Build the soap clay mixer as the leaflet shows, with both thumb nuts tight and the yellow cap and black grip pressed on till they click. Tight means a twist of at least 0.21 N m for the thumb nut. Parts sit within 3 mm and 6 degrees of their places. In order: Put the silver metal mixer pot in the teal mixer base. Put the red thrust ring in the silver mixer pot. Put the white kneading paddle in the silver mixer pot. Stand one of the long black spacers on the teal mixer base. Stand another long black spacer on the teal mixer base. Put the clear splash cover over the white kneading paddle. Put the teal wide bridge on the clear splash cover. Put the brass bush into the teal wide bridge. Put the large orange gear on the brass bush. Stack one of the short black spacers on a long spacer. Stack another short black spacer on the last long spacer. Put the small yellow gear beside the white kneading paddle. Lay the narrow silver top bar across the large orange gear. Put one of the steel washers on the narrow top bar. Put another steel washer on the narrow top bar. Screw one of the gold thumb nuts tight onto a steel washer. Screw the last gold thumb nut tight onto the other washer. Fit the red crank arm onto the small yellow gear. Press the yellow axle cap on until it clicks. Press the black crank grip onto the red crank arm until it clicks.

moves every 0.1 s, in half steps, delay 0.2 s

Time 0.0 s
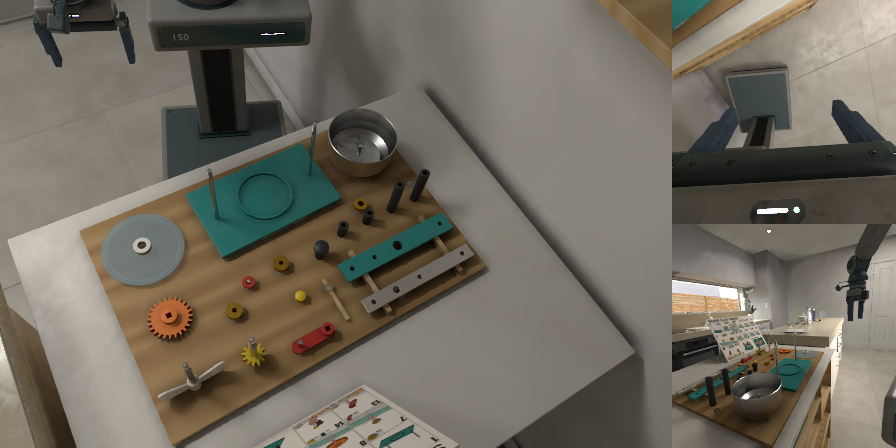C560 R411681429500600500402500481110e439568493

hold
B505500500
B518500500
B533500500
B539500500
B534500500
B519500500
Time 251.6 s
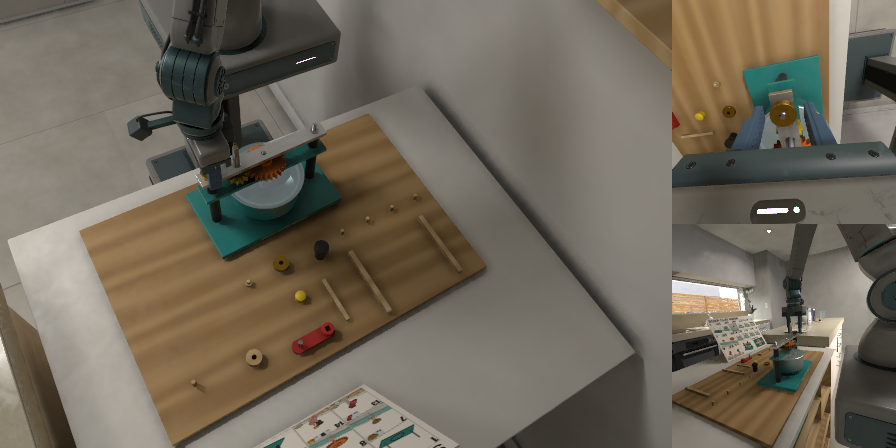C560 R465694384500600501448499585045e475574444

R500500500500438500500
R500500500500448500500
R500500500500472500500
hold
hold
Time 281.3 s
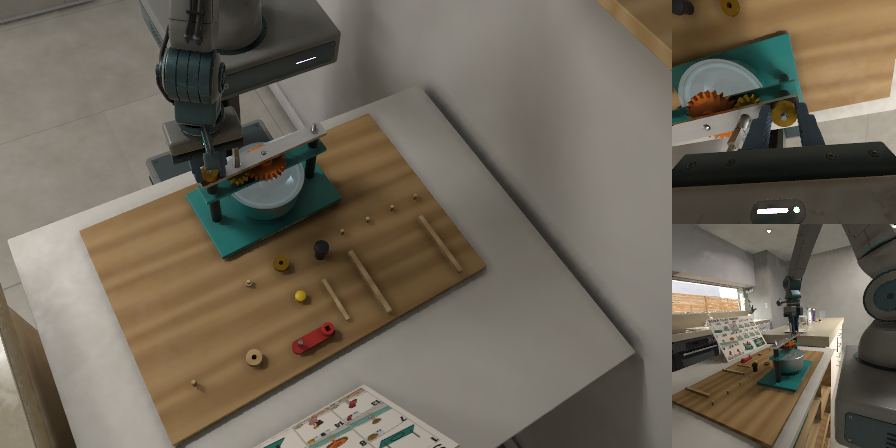C560 R465694383500600500409500459029e468573445

R500500500500506500500
R500500500500508500500
R500500500500510500500
R499500503500510500500
R499500503500508500500
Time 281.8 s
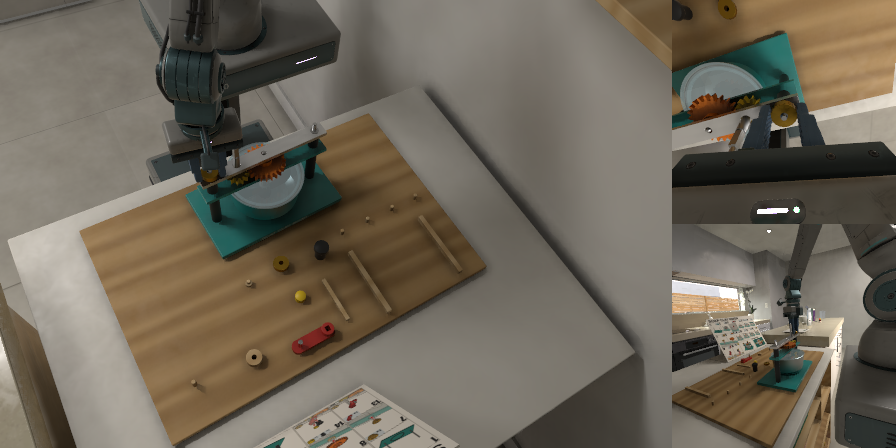C560 R465694382500600500407500463029e468573445

R501500502500508500500
R500500500500508500500
R500500500500508500500
R500500500500508500500
R500500500500510500500
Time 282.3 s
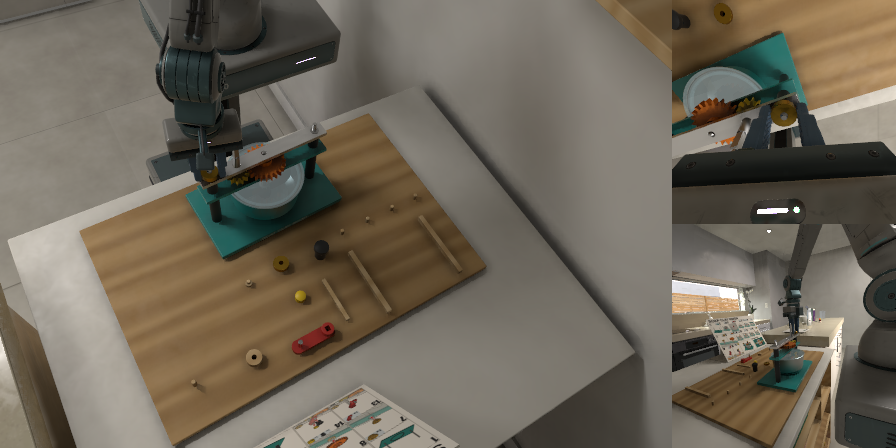C560 R465694383500600500405500470029e468573445

R500500500500510500500
R500500500500508500500
R500500500500508500500
R500500500500508500500
hold
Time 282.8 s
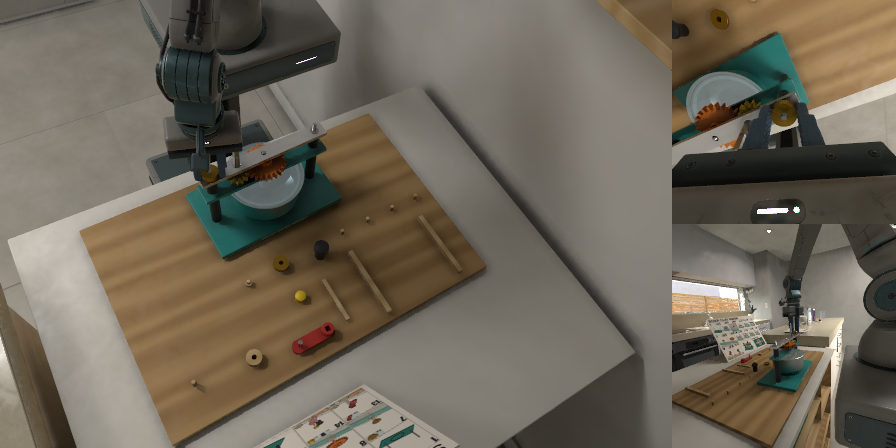C560 R465694383500600500403500477029e468573445

hold
R501500502500504500500
R501500502500508500500
R501500502500510500500
R500500500500510500500
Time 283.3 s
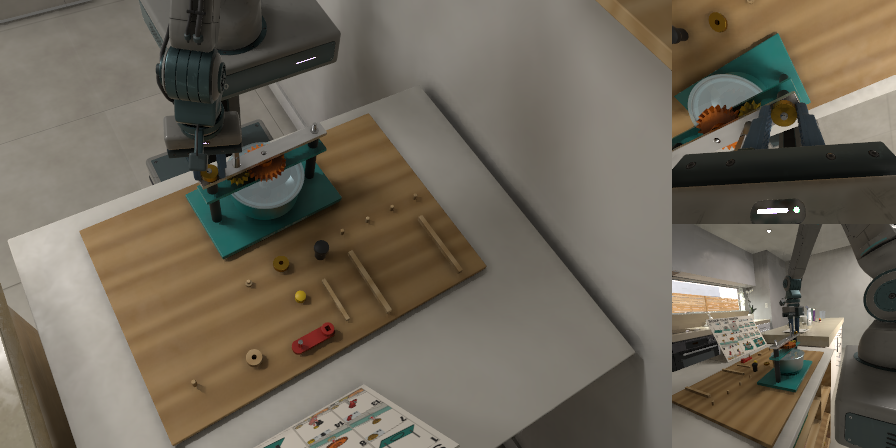C560 R465694383500600500402500481029e469573445

R500500500500508500500
R500500500500508500500
R500500500500510500500
R500500500500510500500
R502500499500508500500
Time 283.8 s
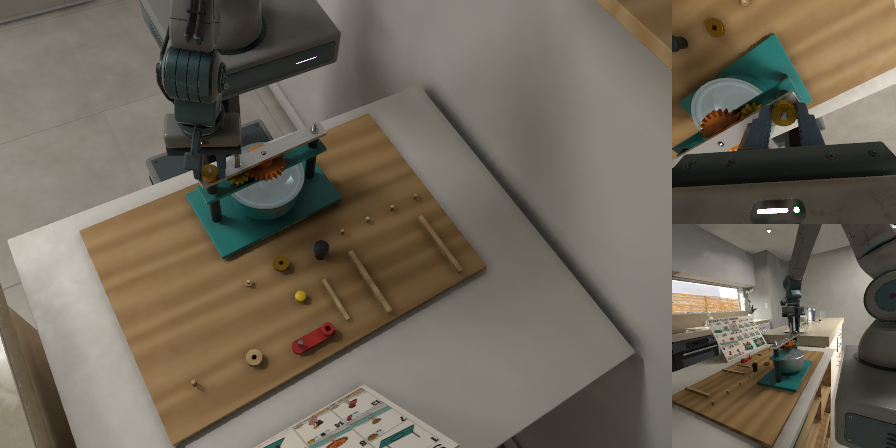C560 R465694383500600500401500488029e469573445

R500500500500508500500
R500500500500508500500
R501500502500510500500
R501500502500510500500
R500500500500508500500
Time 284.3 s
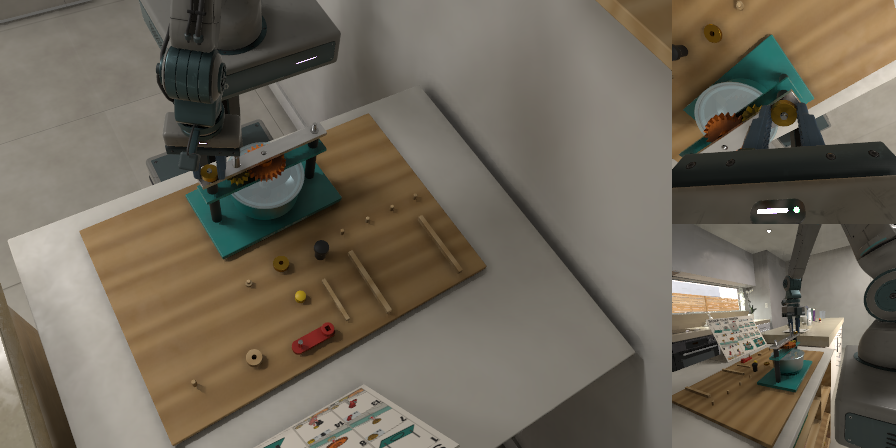C560 R465694383500600500400500495029e469573445

hold
hold
R500500500500504500500
R500500500500508500500
R500500500500508500500
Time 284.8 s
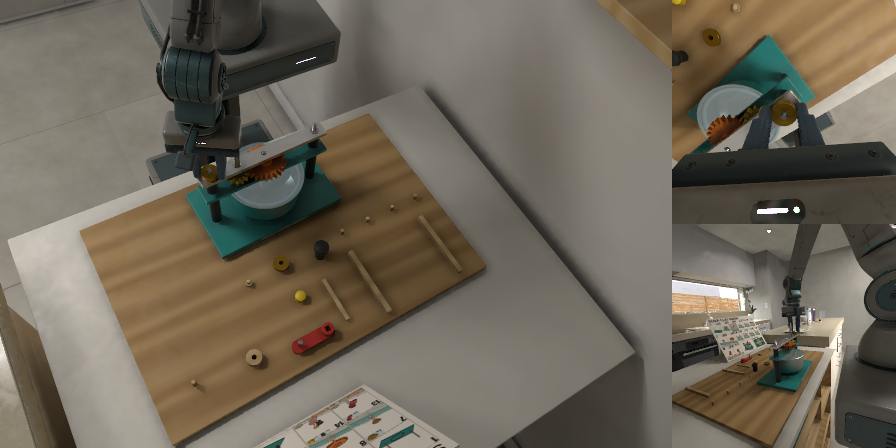C560 R465694383500600500400500500029e470573445

R500500500500508500500
R500500500500510500500
R500500500500510500500
R500500500500508500500
R500500500500508500500
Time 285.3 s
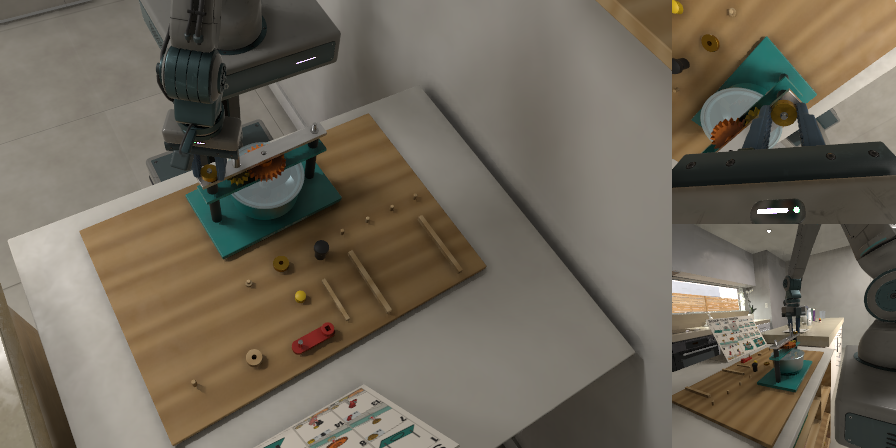C560 R465694383500600500400500507029e470574445

R500500500500510500500
R500500500500510500500
R500500500500508500500
R500500500500508500500
R500500500500510500500
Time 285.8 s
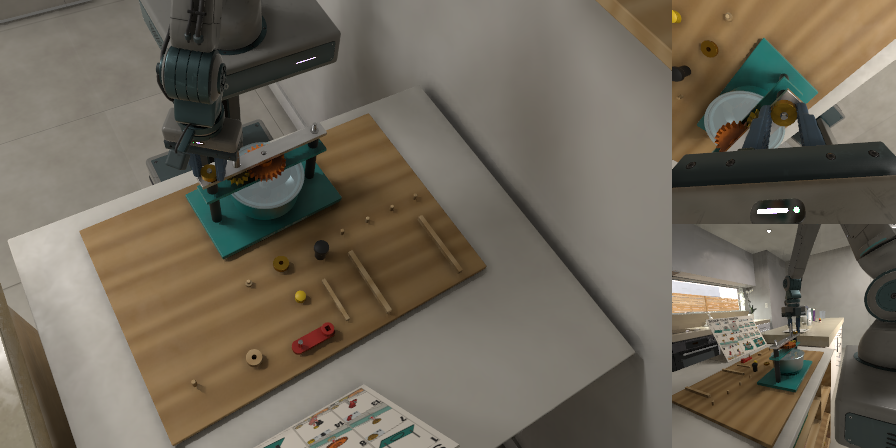C560 R465694383500600500401500514029e470574445

R500500500500510500500
hold
hold
R500500500500504500500
R500500500500508500500
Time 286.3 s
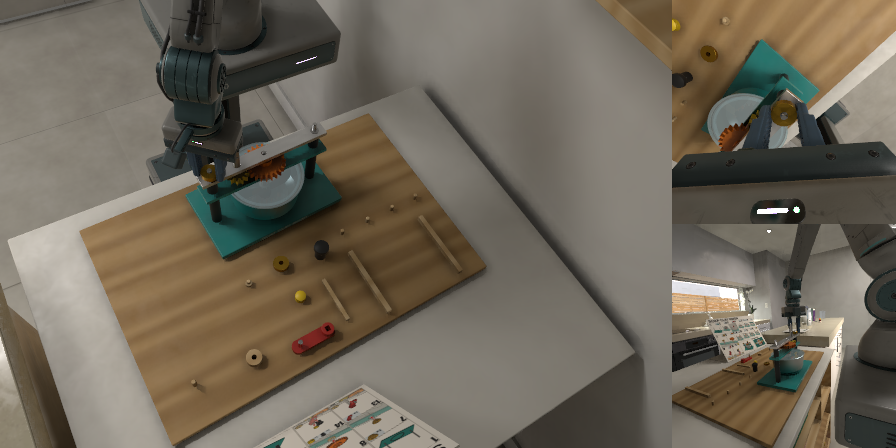C560 R465694383500600500402500519029e471574445

R500500500500510500500
R500500500500510500500
R500500500500508500500
R500500500500508500500
R500500500500510500500
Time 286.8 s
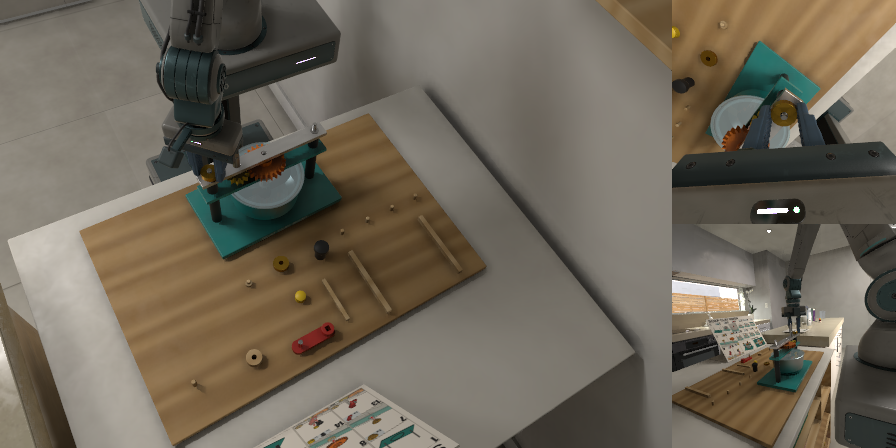C560 R465694383500600500403500525029e471574445

R500500500500510500500
R500500500500508500500
R500500500500508500500
hold
hold
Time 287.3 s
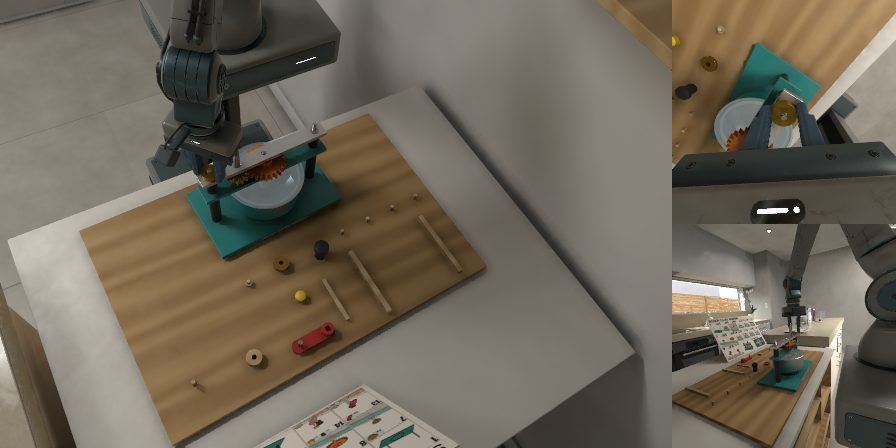C560 R465694383500600500405500532029e471574445

R500500500500504500500
R500500500500508500500
R500500500500510500500
R500500500500510500500
R500500500500508500500
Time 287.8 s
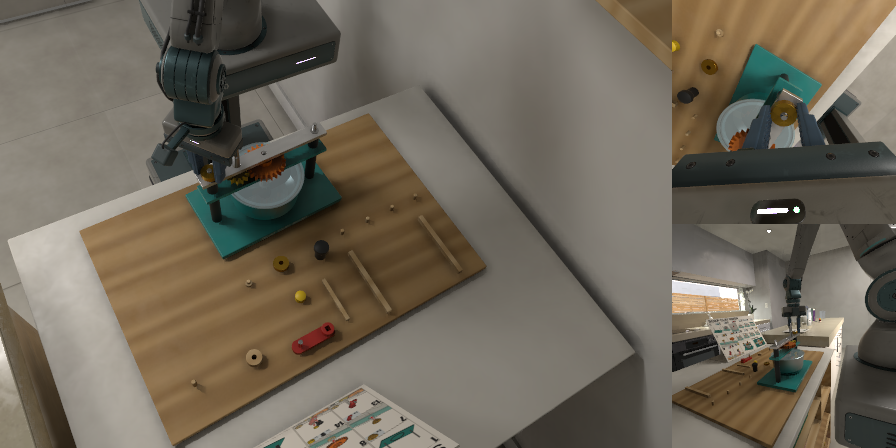C560 R465694383500600500407500536029e472574445

R500500500500508500500
R500500500500510500500
R500500500500510500500
R500500500500510500500
R500500500500508500500
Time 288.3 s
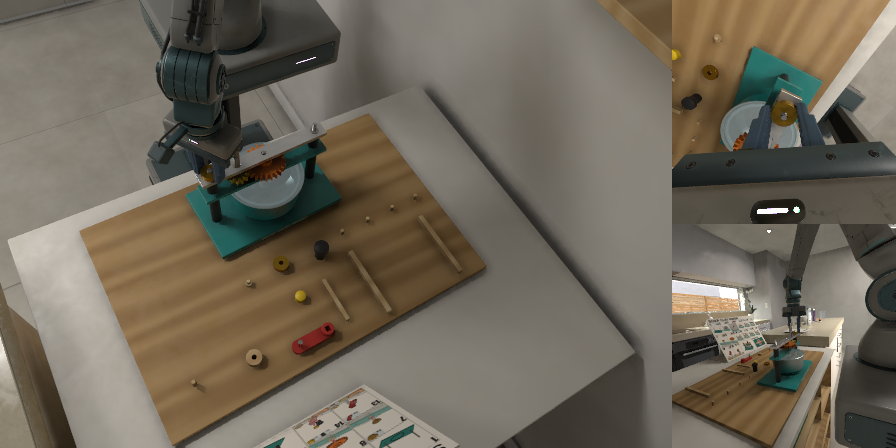C560 R465694383500600500410500543029e472574445

R500500500500508500500
R500500500500510500500
R500500500500510500500
R500500500500508500500
hold
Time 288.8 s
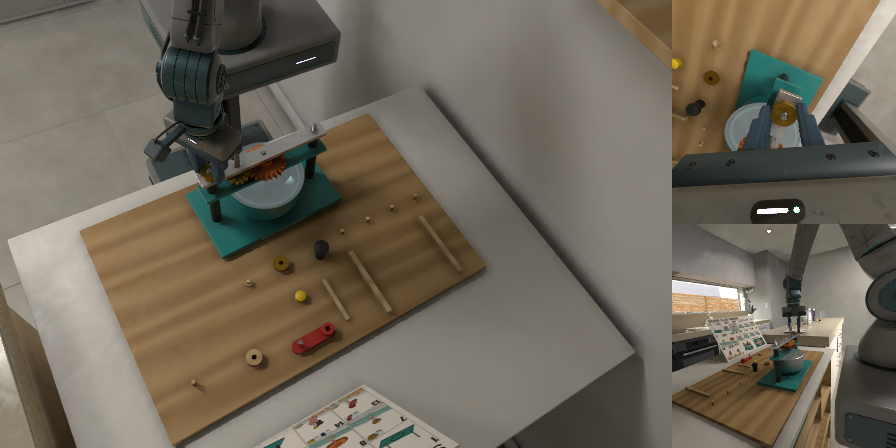C560 R465694383500600500413500549029e472574445

hold
R501500502500504500500
R501500502500508500500
R500500500500510500500
R500500500500508500500
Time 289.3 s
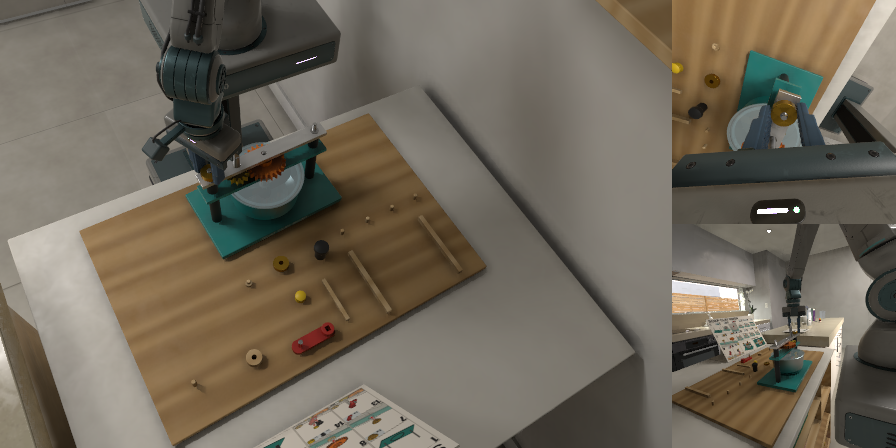C560 R465694383500600500415500553029e473574445

R500500500500508500500
R500500500500508500500
R500500500500510500500
R500500500500510500500
R500498500500508500500
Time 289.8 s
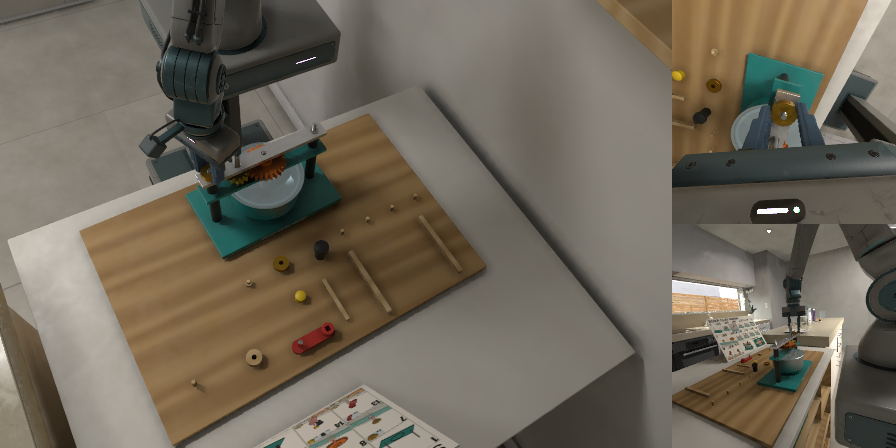C560 R465694383500600500419500559029e473574445

R500498500500508500500
R500498500500508500500
R500500500500510500500
R500500500500510500500
R500500500500508500500
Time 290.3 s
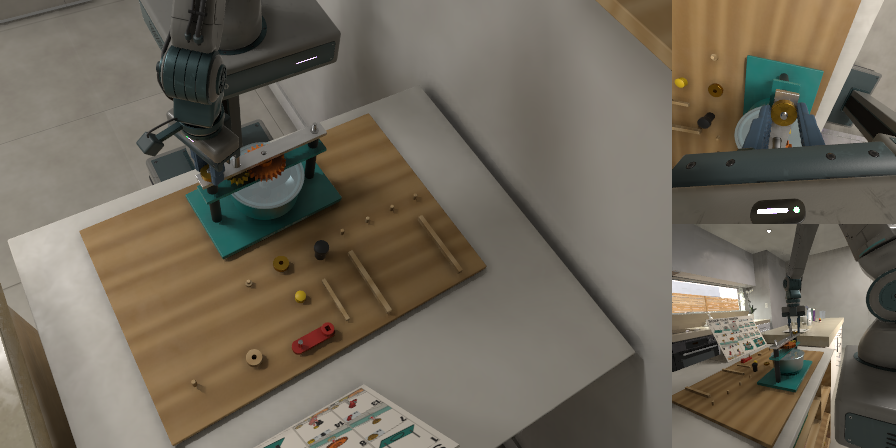C560 R465694383500600500423500564029e473574445

hold
hold
R500500500500506500500
R500500500500508500500
R500500500500508500500
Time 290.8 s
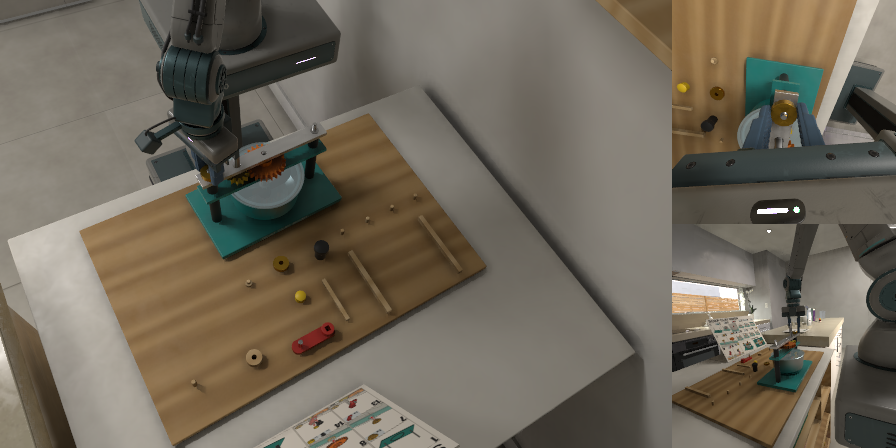C560 R465694383500600500426500567029e474574445

R500500500500508500500
R500500500500510500500
R500500500500510500500
R500500500500508500500
R500500500500508500500
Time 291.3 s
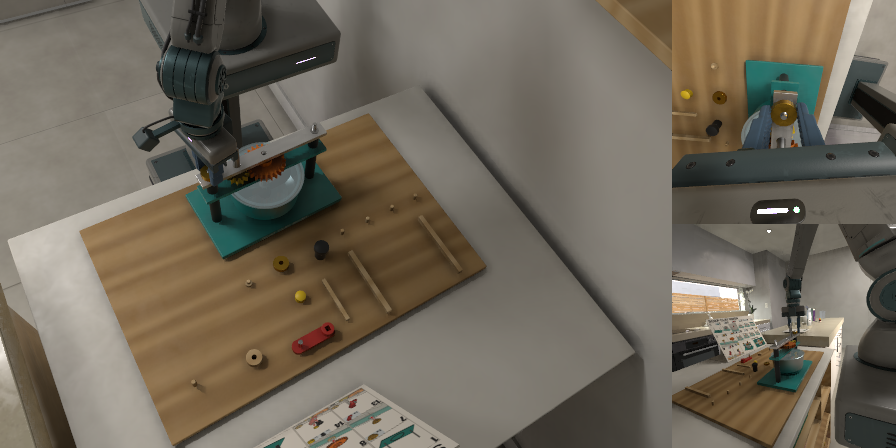C560 R465694383500600500432500573029e474574445

R500500500500508500500
R500500500500508500500
R500500500500510500500
R500500500500510500500
R500500500500508500500
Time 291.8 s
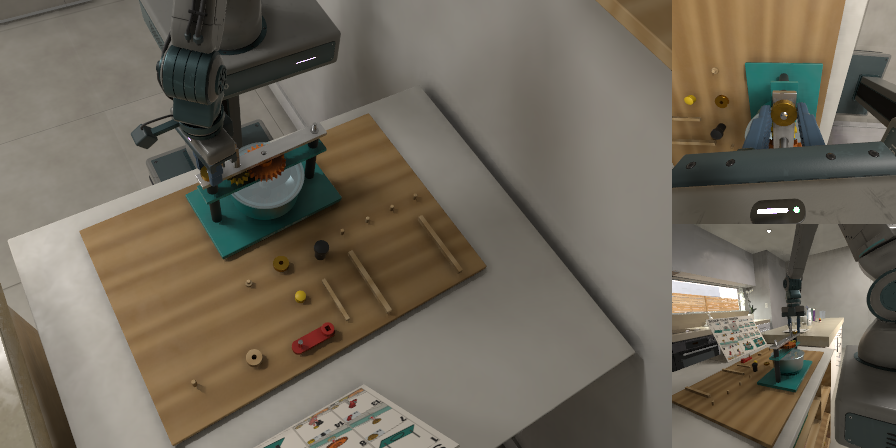C560 R465694383500600500436500577029e474574445

R500500500500508500500
hold
hold
R500500500500504500500
R500500500500508500500
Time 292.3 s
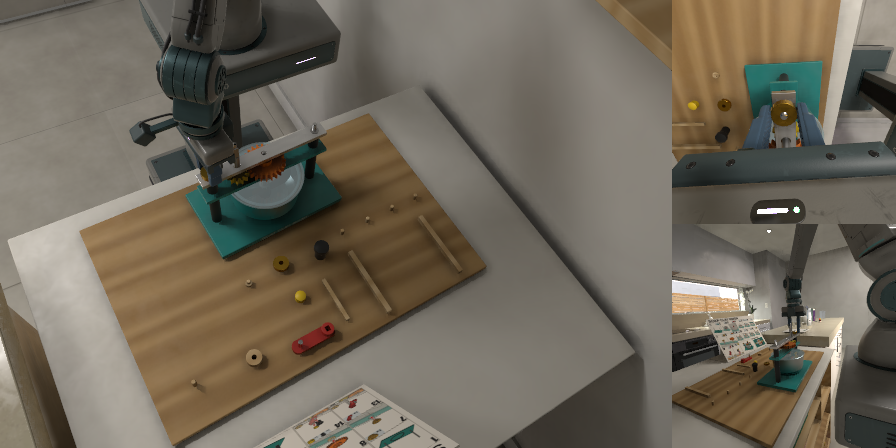C560 R465694383500600500441500581029e475574445

R500500500500510500500
R500500500500510500500
R500500500500508500500
R500500500500508500500
R500500500500510500500
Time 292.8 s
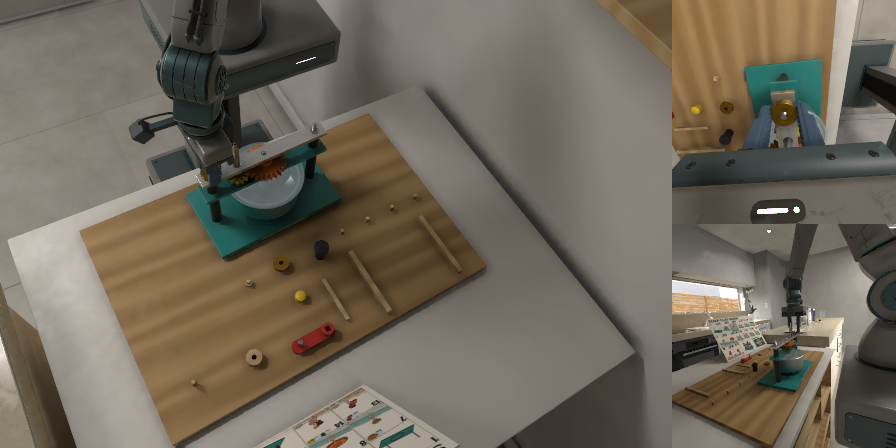C560 R465694384500600500446500584029e475574445

R500500500500510500500
R500500500500508500500
R500500500500508500500
R500500500500508500500
R500500500500508500500
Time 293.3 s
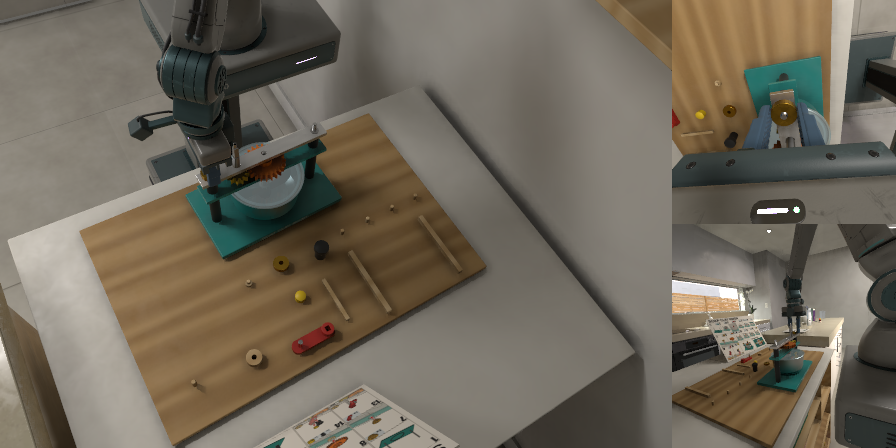C560 R465694384500600500452500588029e475574445

hold
hold
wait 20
R500500500500502500500
R500500500500506500500
R500500500500512500500
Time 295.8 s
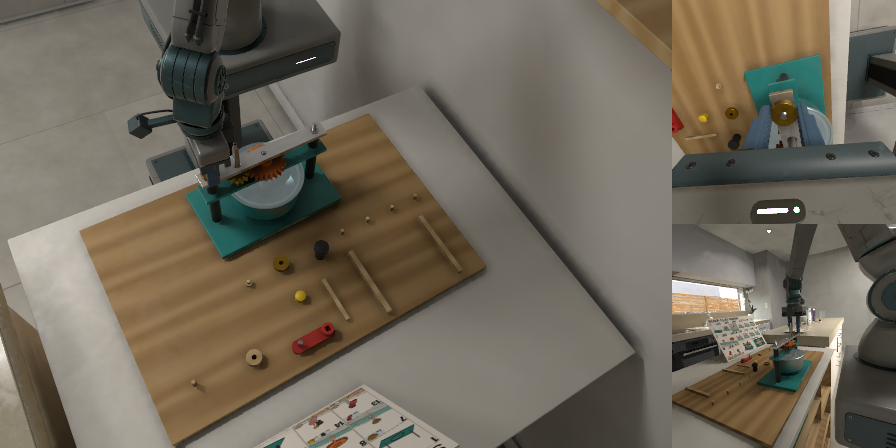C560 R465694384500600500455500589029e476574445

R500500500500514500500
R500500500500514500500
R499500498500512500500
R500500500500508500500
R500500500500506500500
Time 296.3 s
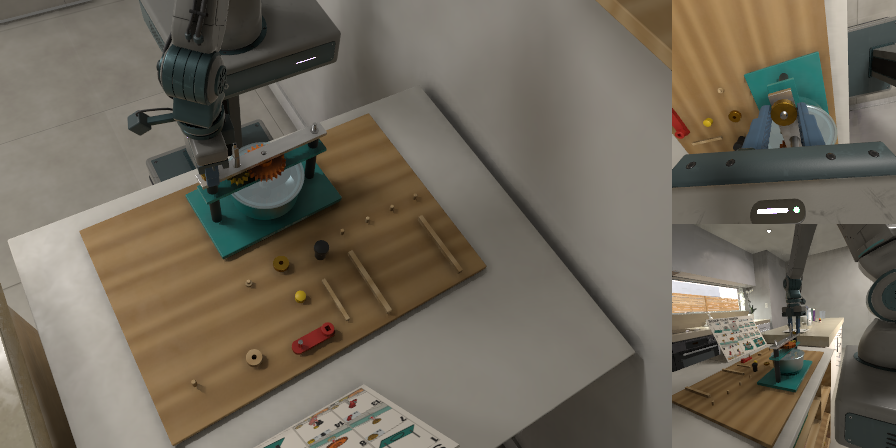C560 R465694384500600500463500593029e476574445

R500500500500506500500
R500500500500506500500
R500500500500506500500
R500500500500506500500
R500500500500506500500
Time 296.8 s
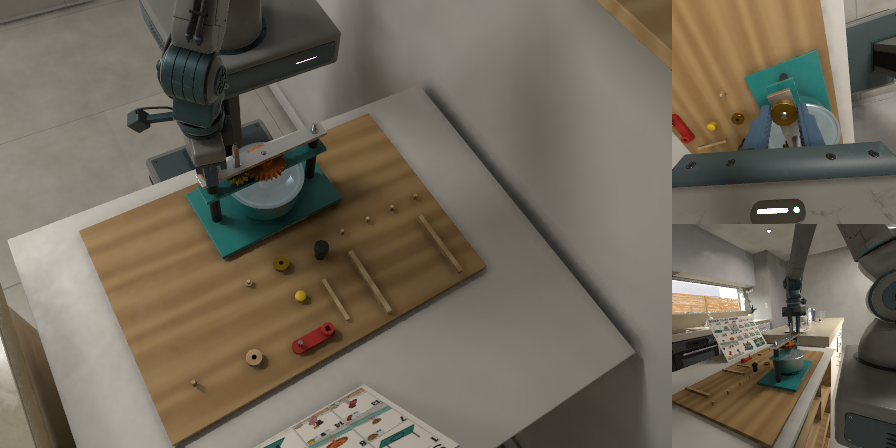C560 R465694384500600500468500595029e477574445

R500500500500506500500
R500500500500506500500
R500500500500506500500
R500500500500506500500
R500500500500510500500
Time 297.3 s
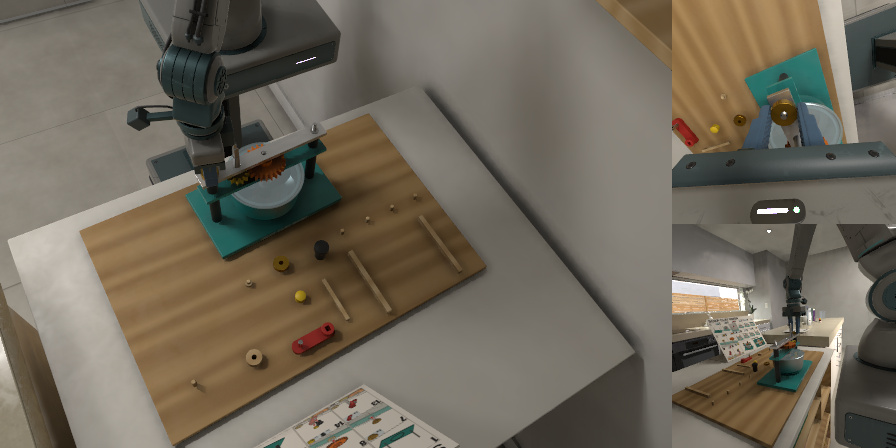C560 R465694384500600500472500596029e477574445

R499500498500514500500
R500500500500514500500
R500500500500514500500
R500500500500514500500
R500500500500514500500
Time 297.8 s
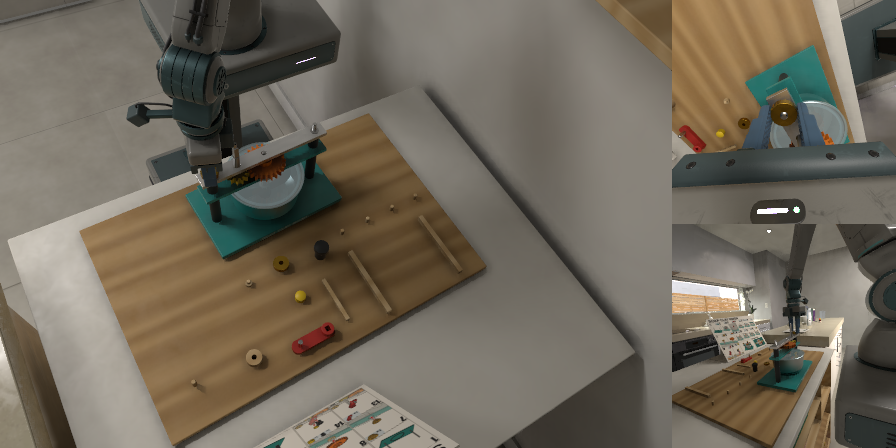C560 R465694384500600500481500598029e478575445

R500500500500514500500
R500500500500514500500
hold
hold
hold
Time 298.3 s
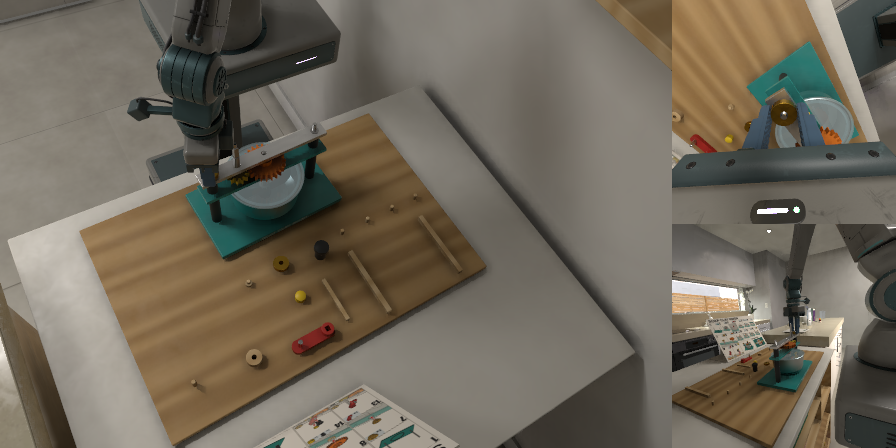C560 R465694384500600500492500600029e478575445

hold
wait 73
R500500500500506500500
R500500500500512500500
R500500500500516500500
R500500500500514500500
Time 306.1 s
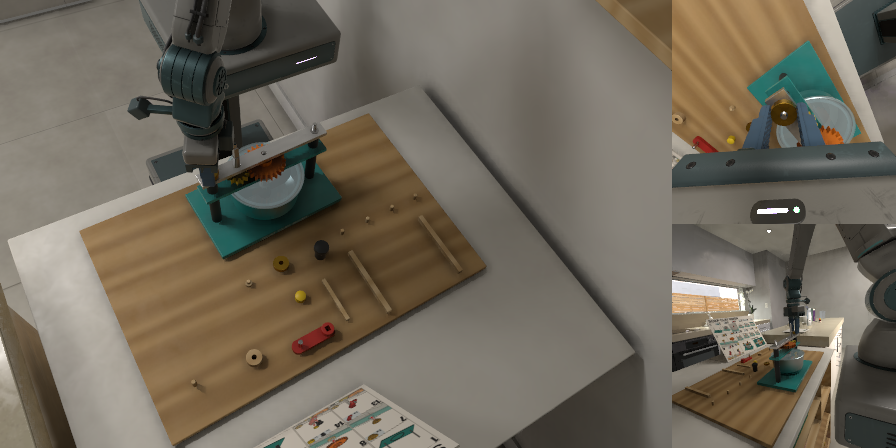C560 R465694384500600500495500600029e478575445

R500500500500510500500
R500500500500508500500
R500500500500506500500
R500500500500506500500
R500500500500506500500
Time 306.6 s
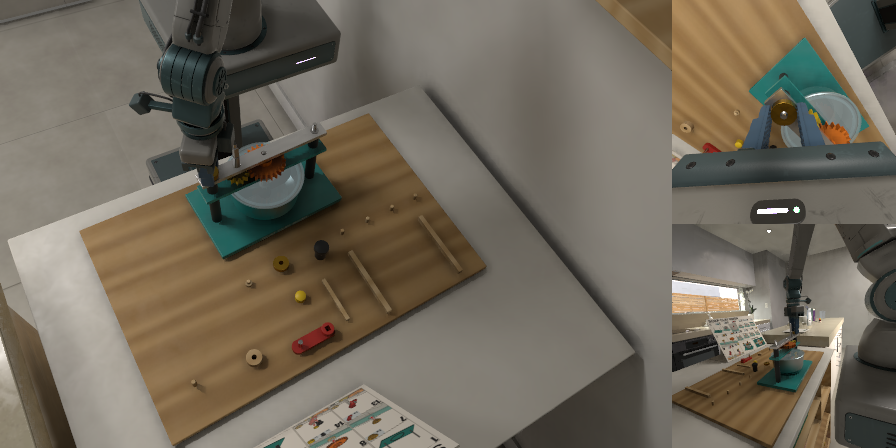C560 R465694384500600500505500600029e479575445

R500500500500506500500
R500500500500510500500
R500500500500512500500
R500500500500512500500
hold
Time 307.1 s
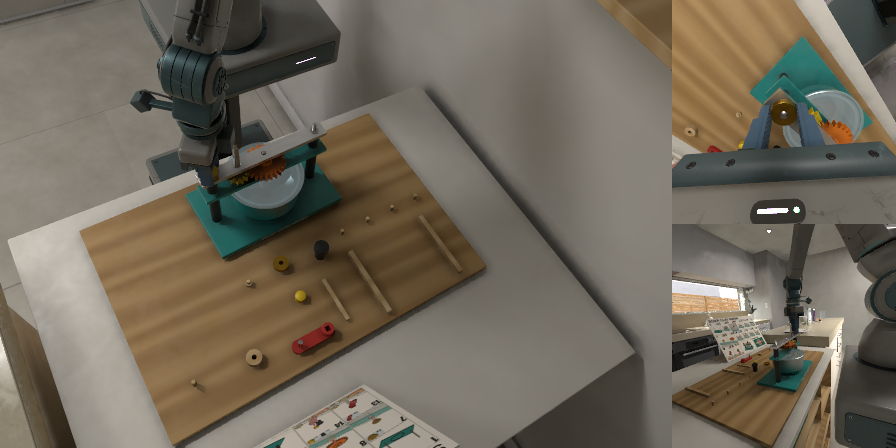C560 R466694384500600500511500599029e480575445

R500500500500506500500
R500500500500506500500
R500500500500506500500
R500500500500506500500
R500500500500506500500
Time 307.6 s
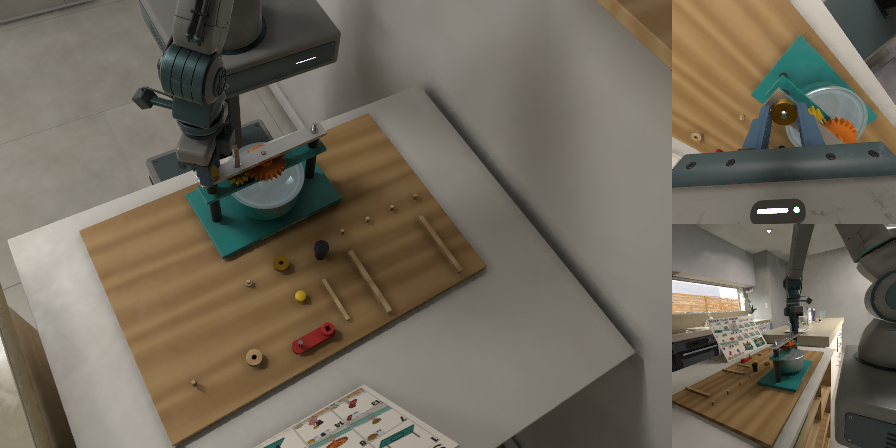C560 R466694384500600500517500599029e480575445

R500500500500506500500
R500500500500506500500
R500500500500506500500
R500500500500506500500
R500500500501508502500
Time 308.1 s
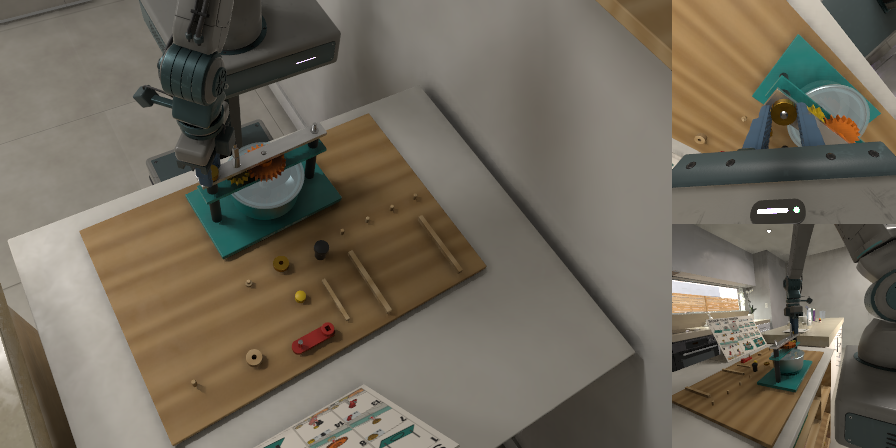C560 R466694384500600500521500598029e480575445

R498500501501510502500
R500500500500514500500
R500500500500516500500
R498500501500514500500
R500500500500514500500
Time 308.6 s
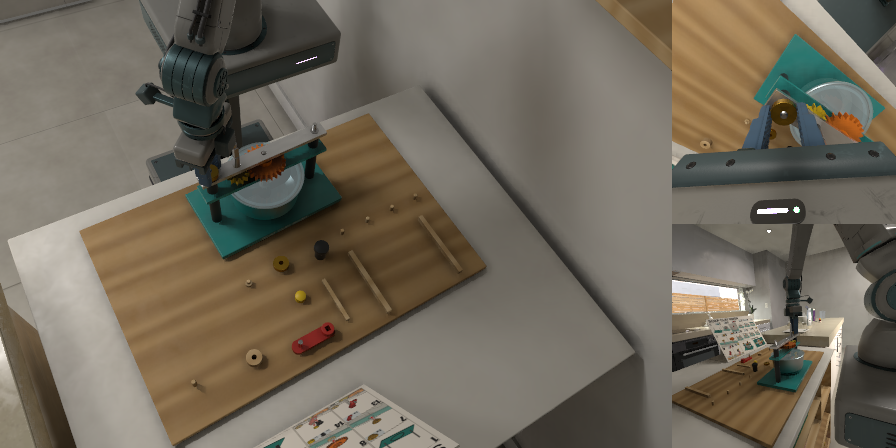C560 R466694384499600500529500596029e481575445

R500500500500516500500
R500500500500516500500
R500500500500514500500
R498500501500510500500
hold
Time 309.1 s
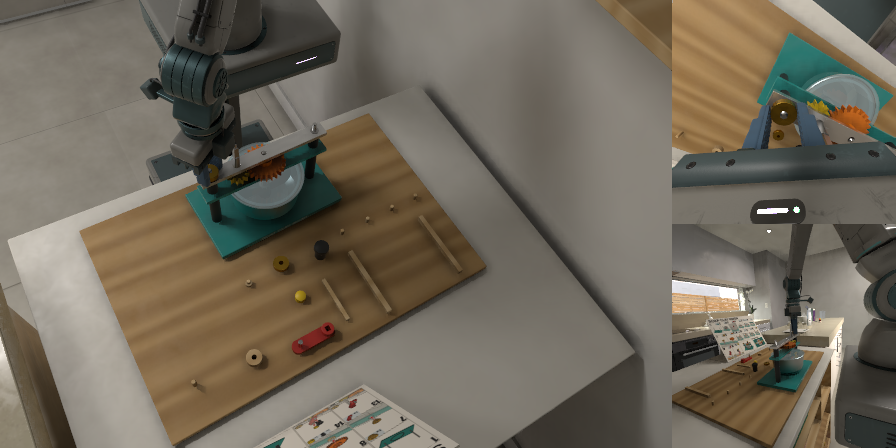C560 R466694384499600500541500591029e482576445

hold
R500500500500500500515
R500500500500500500510
hold
hold
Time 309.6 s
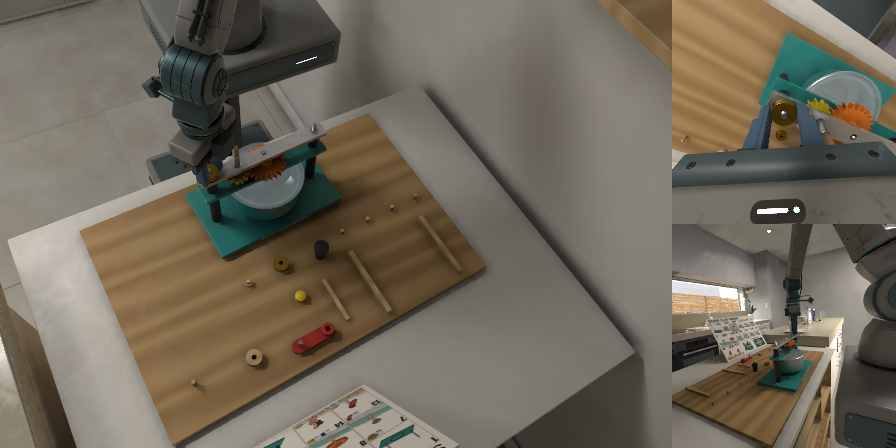C560 R466694384499600500544500590030e483576445

hold
hold
R500494500500498500500
R500488500500494500500
R500478500500488500500
R500470500500482500500
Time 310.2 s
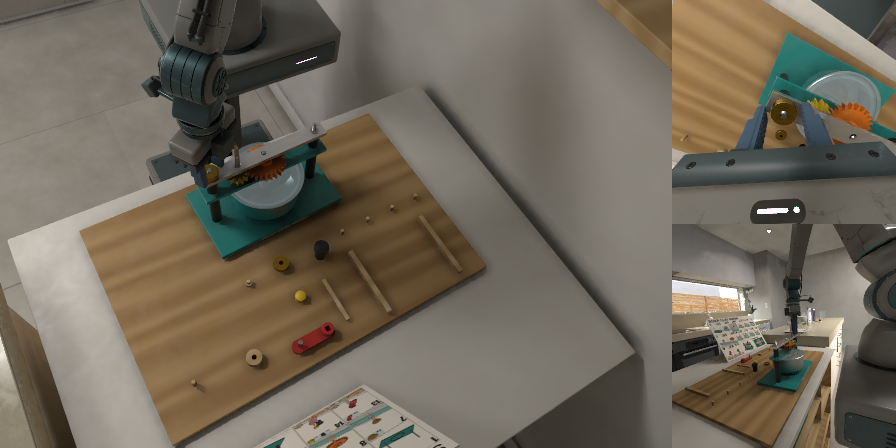C560 R466694384499600500543500590039e482576445

R502462499500476500500
R504460495500472500500
R509474484500468500500
R515490476500466500500
R519500470500466500500
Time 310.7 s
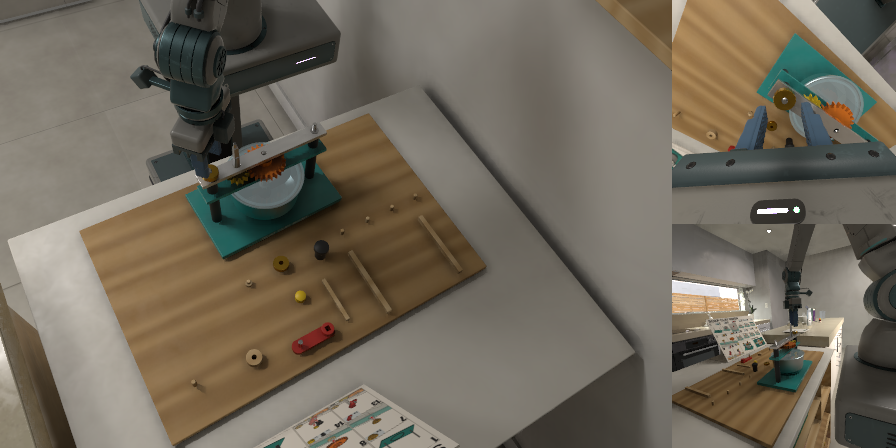C560 R466685383499600500524501597039e479573450

R520502469500466500500
R520502469500466500500
R520502469500466500500
R520504469500466500500
R520506472500466500504
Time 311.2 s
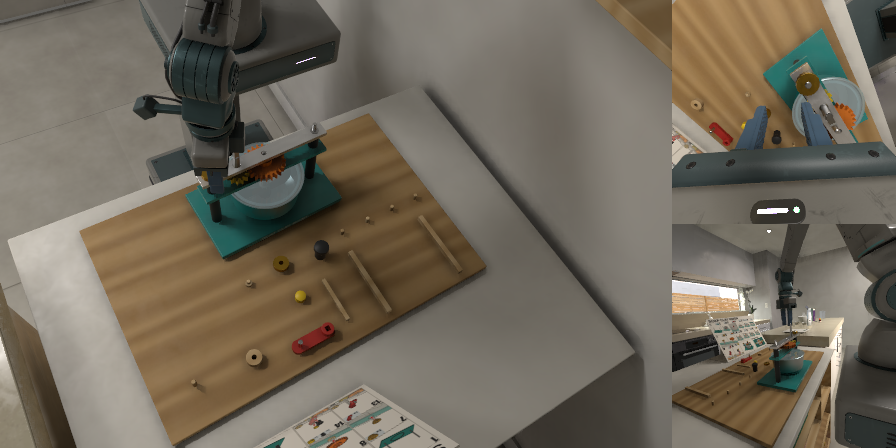C560 R471685375499600500491500600039e480575446

R524508474499466498500
R526512478499466498497
R529516483500466500500
R533520485500466500500
R537524487500464500500
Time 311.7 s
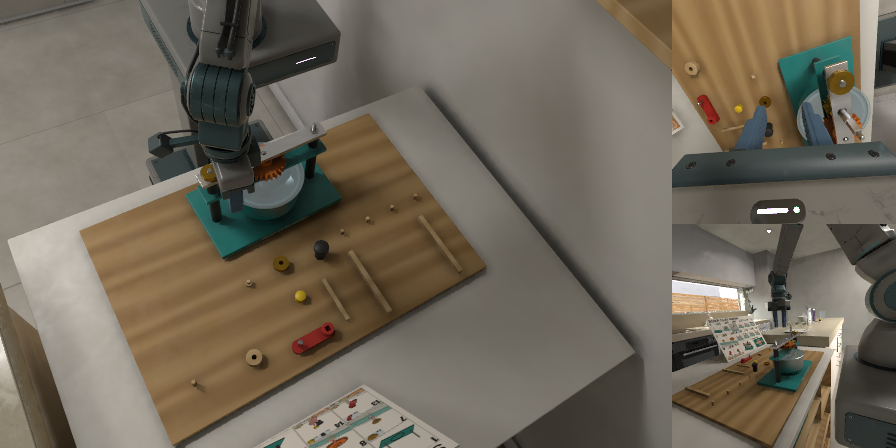C560 R477687368500600499460500592040e482578440

R537526490500466500500
R537526490500466500500
R538526489499466498504
R537528490500466500500
R537530490500466500500
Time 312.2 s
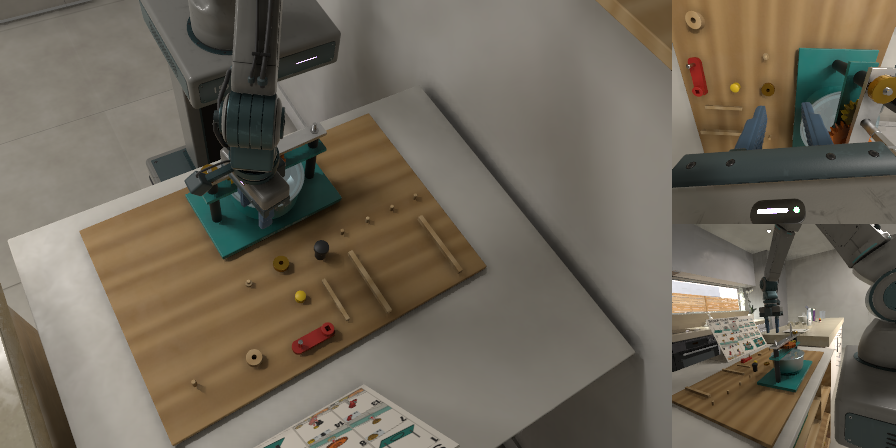C560 R487694364500600500433500574040e486582435

R535540488500466500500
R529556490500468500504
R522578493500476500500
R512594497499484498497
R504596499499488498500
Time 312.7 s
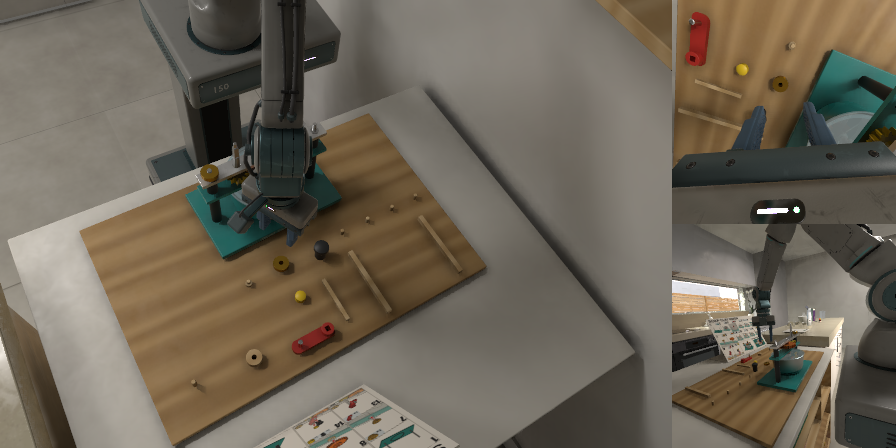C560 R496706362500600500413500550044e489588428

R500590500500492500500
R500578500500494500500
R500562500
R498540501497498499500
R500524500
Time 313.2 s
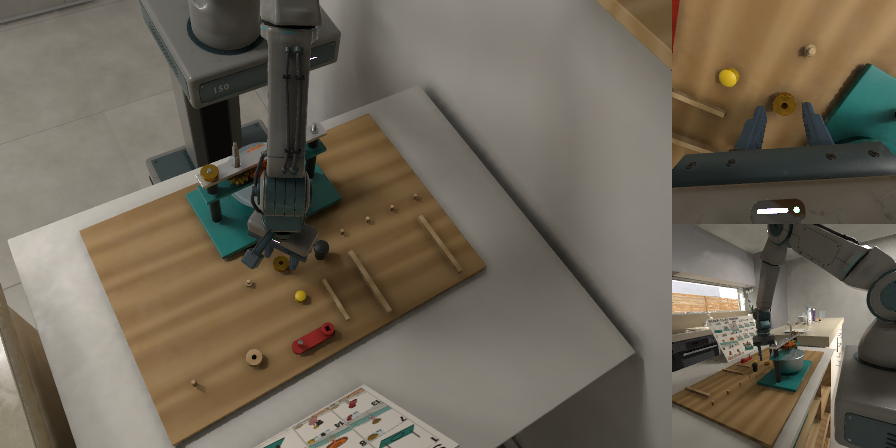C560 R497729361500600500409500542041e492600415

R500510500500498500500
R500502500
hold
hold
R500500500
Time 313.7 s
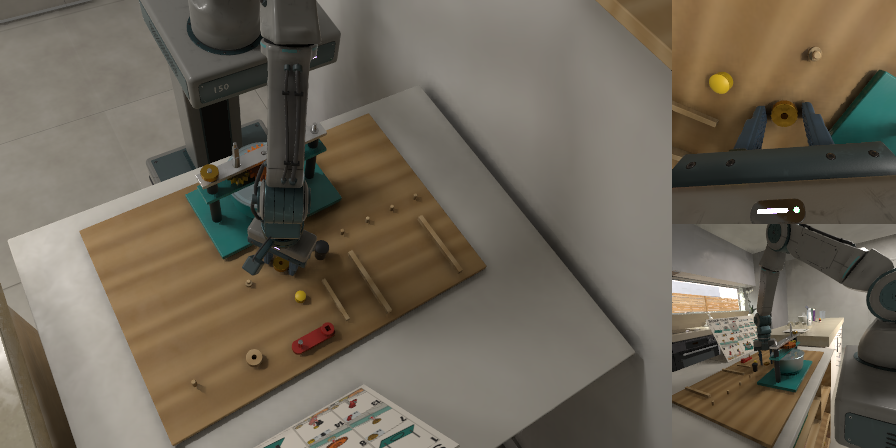C560 R497734361500600500409500540041e493604412

hold
hold
R500500500500500500496
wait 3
R501500502500500500463
hold
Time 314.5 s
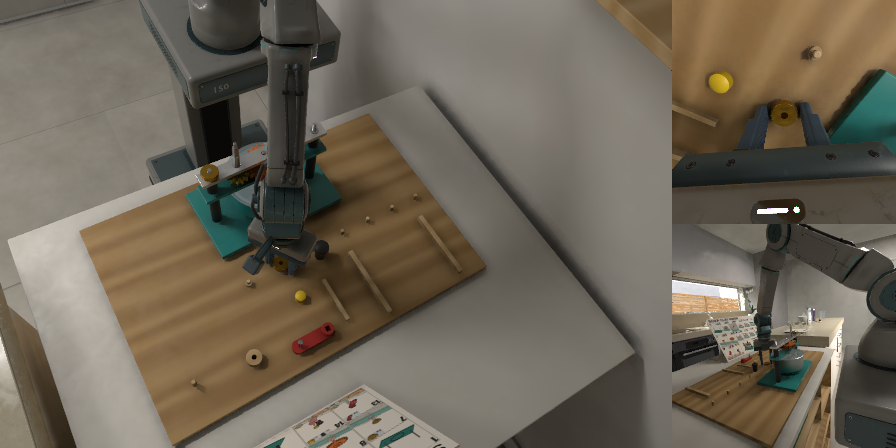C560 R497734361500600500409500540037e493604412

R500502500
hold
hold
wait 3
R500494500
R500484500500498500500
